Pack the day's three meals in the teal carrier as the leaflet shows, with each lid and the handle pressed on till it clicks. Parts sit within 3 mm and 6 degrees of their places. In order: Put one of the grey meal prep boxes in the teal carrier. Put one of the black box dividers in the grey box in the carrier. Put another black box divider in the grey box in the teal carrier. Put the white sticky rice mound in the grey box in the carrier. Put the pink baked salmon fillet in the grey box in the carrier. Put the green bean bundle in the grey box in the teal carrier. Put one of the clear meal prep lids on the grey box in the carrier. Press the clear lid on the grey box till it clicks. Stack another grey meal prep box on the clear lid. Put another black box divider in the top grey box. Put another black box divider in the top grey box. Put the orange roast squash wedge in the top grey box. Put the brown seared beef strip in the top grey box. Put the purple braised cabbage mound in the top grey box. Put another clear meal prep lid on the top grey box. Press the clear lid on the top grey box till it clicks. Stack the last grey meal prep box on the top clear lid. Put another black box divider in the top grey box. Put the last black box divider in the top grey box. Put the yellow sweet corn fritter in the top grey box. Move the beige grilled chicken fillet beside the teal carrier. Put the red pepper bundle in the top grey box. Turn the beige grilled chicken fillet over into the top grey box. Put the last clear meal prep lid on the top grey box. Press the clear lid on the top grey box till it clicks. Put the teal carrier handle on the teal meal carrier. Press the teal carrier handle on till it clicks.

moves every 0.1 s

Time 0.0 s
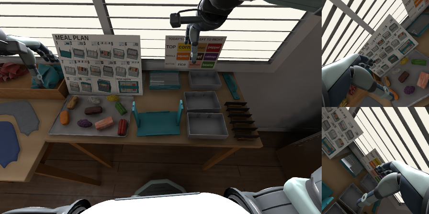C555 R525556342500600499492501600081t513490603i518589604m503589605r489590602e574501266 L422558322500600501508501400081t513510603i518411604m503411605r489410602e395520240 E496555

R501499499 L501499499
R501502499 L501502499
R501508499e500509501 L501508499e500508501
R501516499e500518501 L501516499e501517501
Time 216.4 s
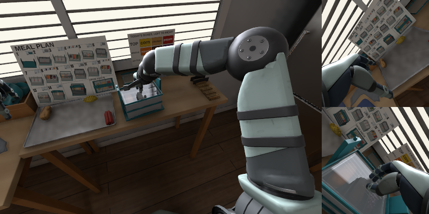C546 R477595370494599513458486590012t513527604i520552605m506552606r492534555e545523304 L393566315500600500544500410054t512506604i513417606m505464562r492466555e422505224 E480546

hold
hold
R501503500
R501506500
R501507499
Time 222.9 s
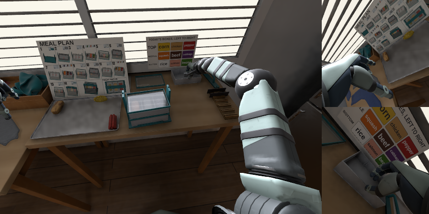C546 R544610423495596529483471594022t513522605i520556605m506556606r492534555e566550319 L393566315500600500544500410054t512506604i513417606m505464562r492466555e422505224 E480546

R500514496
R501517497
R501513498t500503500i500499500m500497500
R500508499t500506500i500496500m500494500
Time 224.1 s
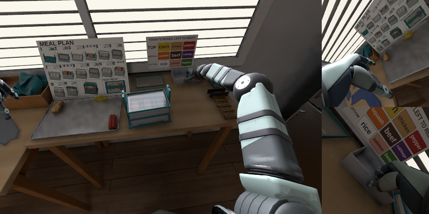C546 R544618423495596529483471594001t513532605i521546606m506545606r492534555e566554320 L393566315499600500544500410054t512506604i513417606m505464562r492466555e422505224 E480546

Rt500509497i499498499m499495498r500500499
Rt501514494i498496497m499492496r500500497
Rt501517493i498494497m499491495
R500497499
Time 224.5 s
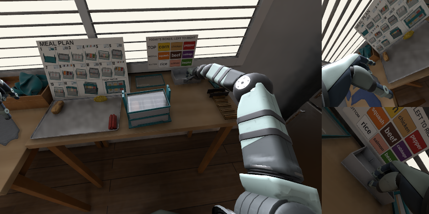C546 R544618422495596528483471594000t512534604i519545605m505545606r492534553e566554319 L393566315500600500544500410054t512506604i513417606m505464562r492466555e422505224 E480546

R500487498t502515494m500491495r500500498
R499475497r500500498
R497462494i499493497r500500498e504483494
R493454488e506476490
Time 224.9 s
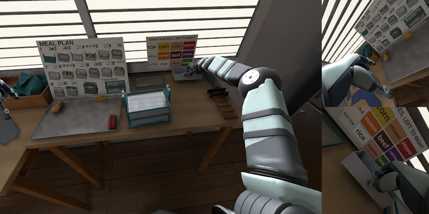C546 R543606421495596529483471594000t513534604i520546605m506545606r492534551e567549318 L393566315499600499544500410054t512506604i513417606m505464562r492466555e422505224 E480546

R486458476501499501500r500500498e509467485
R478468464502499500500e511465481
R473474458502499500500
R472476457502499500500t500514494r500501498
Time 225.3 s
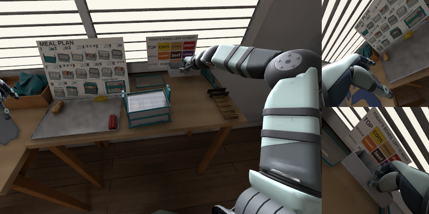C546 R534593407494595531482469593000t513534604i520546605m507545606r492534549e573534310 L392566315500600499544500410054t512506604i513417606m505464562r492466555e422505224 E480546

R472477457
R472478457501499500500
R471478457502499501500
R472478457t501514495r499501499
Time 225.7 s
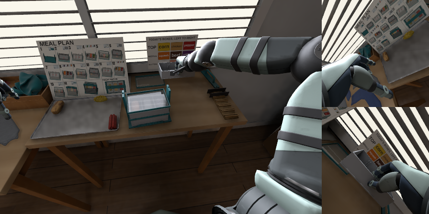C546 R522584389493594533481466592000t513534604i520546605m507545606r492535547e575523301 L392566315500600499544500410054t512506604i513417606m505464562r492466555e422505224 E480546

R473477457501499500500
R472477457502499500500
R472478457502499500500
R472478457
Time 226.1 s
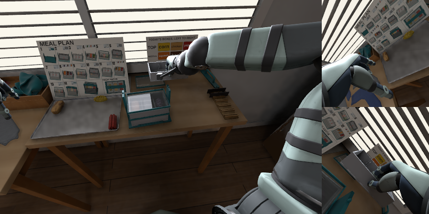C546 R510575371492593535480464591000t513534604i520546605m507545606r491536547e571514292 L392566315500600499544500410054t512506604i513417606m505464562r492466555e422506225 E480546

R472477457501499500500e485483481
R472478457502499500500e485485482
R473478457e487489487
R473481458501499501500e488495495
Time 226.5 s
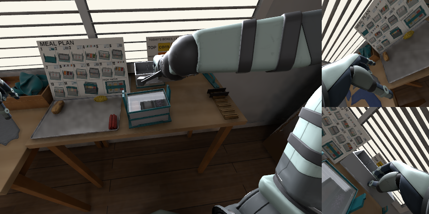C546 R498565353492593537479462590000t513534604i520546605m507545606r491536547e566508284 L392566315500600500544500410054t512506604i513417606m505464562r492466555e422506225 E480546

R475495462502499501500e486500504
R480511468e481501506
R488520481m498490495e482501507
R495522492
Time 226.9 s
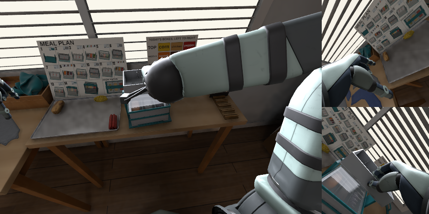C546 R491570342491592538479461590000t513534604i520546605m506545606r491536547e560507285 L392566315500600500544500410054t512506604i513417606m505464562r492466555e422506225 E480546

R500515498
hold
hold
hold
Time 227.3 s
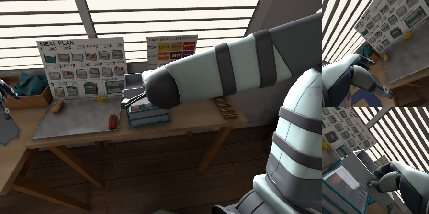C546 R491573341491592538479461590000t513534604i520546605m506545606r491536547e557508286 L392566315500600500544500410054t512506604i513417606m505464562r492466555e422506225 E480546

hold
hold
R501499500
R502499500
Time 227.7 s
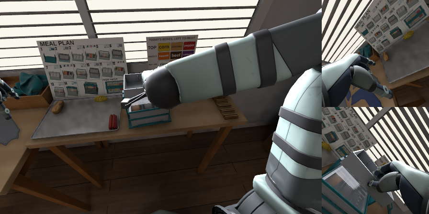C546 R491573342491592538479461590000t513534604i520546605m506545606r491536547e558508287 L392566315500600500544500410054t512506604i513417606m505464562r492466555e422506225 E480546

hold
hold
hold
R500501499504499500500
R499505499507498500500i499494498m498489494
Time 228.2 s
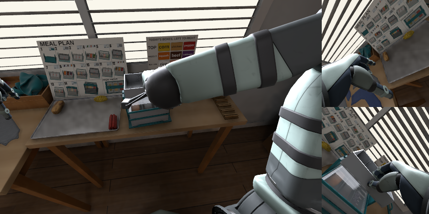C546 R491573342490591540478459589000t513534604i520546605m506545606r491536547e557508287 L392566315500600500544500410054t512506604i513417606m505464562r492466555e422506225 E480546

R499517498507498499500
R500529499506499499500
R500530499507500499500
R500522499508500499500
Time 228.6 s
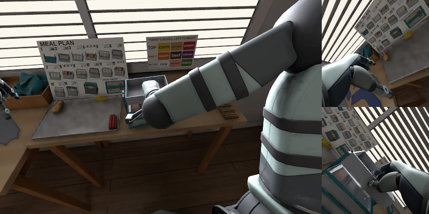C546 R491583342491587548476451584000t513534604i520546605m504544606r491536547e548509289 L392566315500600500544500410054t512506604i513417606m505464562r492466555e422506225 E480546

R501513498508500498500
R502506498507500498500e477502496
R502502498e486500496
hold
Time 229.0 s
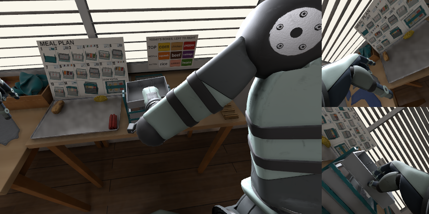C546 R491587342493583556475445579000t513534604i520546605m504544606r491536547e538510288 L393566315500600500544500410054t512506604i513417606m505464562r492466555e423506225 E480546

hold
hold
R501500499500499501500
R501501499499497502500
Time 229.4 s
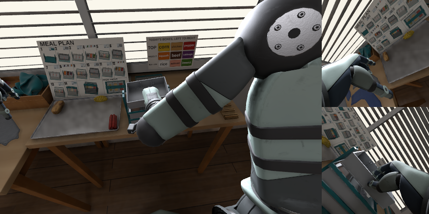C546 R491587342492583555475445579000t513534604i520546605m504544606r491536547e538510288 L393566315500600500544500410054t512506604i513417606m505464562r492466555e422506225 E480546

R502503499499497502500
R502504499499498501500
R501505499
R501506499t501514495i498493497m500490494
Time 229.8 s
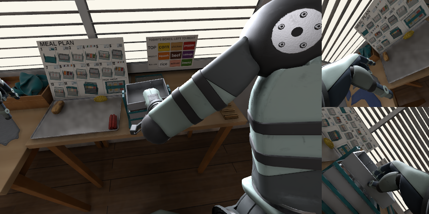C546 R491589342489584554473446580000t513534604i520546605m504544606r491536547e540511290 L392566315500600500544500410054t512506604i513417606m505464562r492466555e422506225 E480546

R499504498
R497501498501499501500
R498501499500499503500
R502503499499499505500
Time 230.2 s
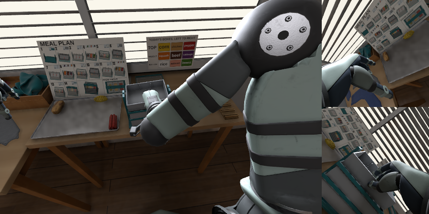C546 R490591342487583554474445579000t512533605i520546605m502544606r491536547e539512291 L393566315500600500544500410054t512506604i513417606m505464562r492466555e422506225 E480546

R504502497
R504500495500500502500
hold
R501499497500500500500
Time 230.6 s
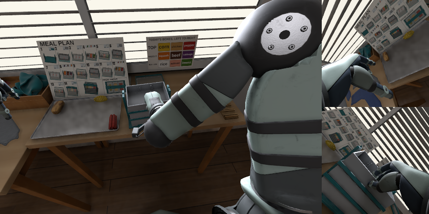C546 R491592340484584553475445580000t512533605i520546605m502544606r491536547e539512291 L392566315500600500544500410054t512506604i513417606m505464562r492466555e422506225 E480546

R501499500497500499500
R501500502493501498500t500514495i499493497m502490494
R501500503491501498500
R501500502492500498500
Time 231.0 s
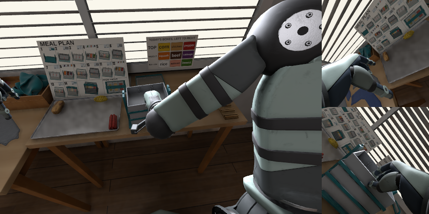C546 R491592341486588545475453584000t511533605i520545605m502544606r491536547e546512292 L392566315500600500544500410054t512506604i513417606m505464562r492466555e422506225 E480546

R500499501
R500499501
R500499501501500501500
hold
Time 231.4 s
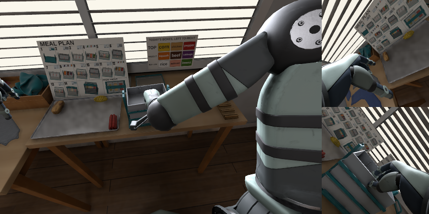C546 R491592342487590542474456586000t511533605i520545605m502544606r491536547e548512293 L392566315500600500544500410054t512506604i513417606m505464562r492466555e422506225 E480546

hold
Rt500511496i498495498m502492495
Rt500504499i499498500m501497499
Rt500499500i500501500m499500500
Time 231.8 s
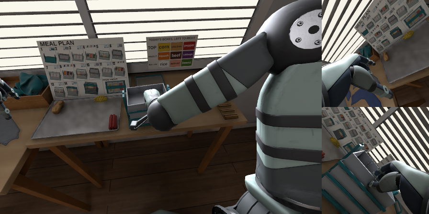C546 R491592342487590542474455586000t511532605i520546605m503544606r491536547e548512294 L392566315500600500544500410054t512506604i513417606m505464562r492466555e422506225 E480546

Rm499501500
Rt500499500
Ri500501500m500501500
Rt500497500i500503500m499503500
Rt500494499i500507500m500507499r500499503
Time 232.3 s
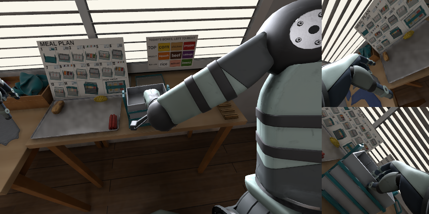C546 R491592342487589543474455586006t511529605i520548605m502547606r491536547e548512293 L392566315500600500544500410054t512506604i513417606m505464562r492466555e422506225 E480546

Rt501493499i500506500m501506499r500499504
Rt501496499i500503500r501499504
R501498499t501499500m502502500r501499505
R501490498m502501500r500499505
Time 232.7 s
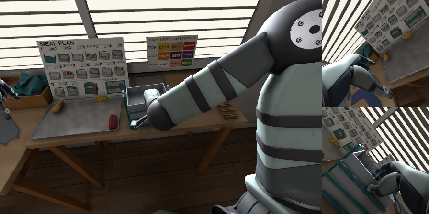C546 R491592342487589543474455586015t512525604i520553605m504552605r492534552e548512293 L392566315500600500544500410054t512506604i513417606m505464562r492466555e422506225 E480546

R501480498t500501500
R501469499t500501500r500500502
R503463500t500498500i500503500m501503500
R512462505499501498500e532496489
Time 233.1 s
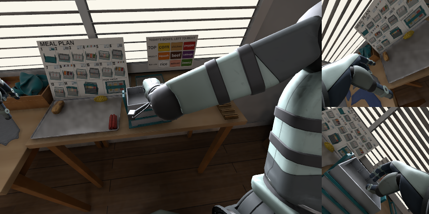C546 R491578342487589543474455586017t512525604i520554605m505554605r492534555e556509288 L393566315500600500544500410054t512506604i513417606m505464562r492466555e422506225 E480546

R523467510498501496500e536501493
R535486518497502494500e535506501
R543507523496503492500e530512508
R546519525496504492500
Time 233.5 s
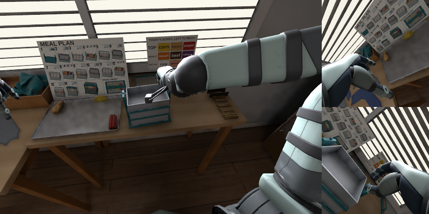C546 R507575351497592538473462589020t512523604i520556605m506555605r492534555e570511288 L392566315500600500544500410054t512506604i513417606m505464562r492466555e422505225 E480546

R546520525497504492500
R546519524497504492500
R546519523496504491500
R546519523496504491500
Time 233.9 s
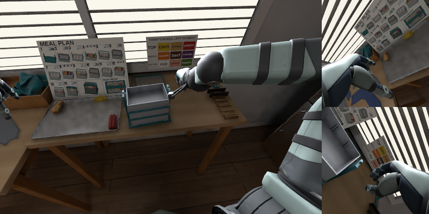C546 R527584362511594533474471592020t512523604i520556605m506555605r492534555e581518292 L392566315500600500544500410054t512506604i513417606m505464562r492466555e422506225 E480546

R546519524497504492500e520519509
R546519524497503492500
R546520524496503492500
R545519524497504492500
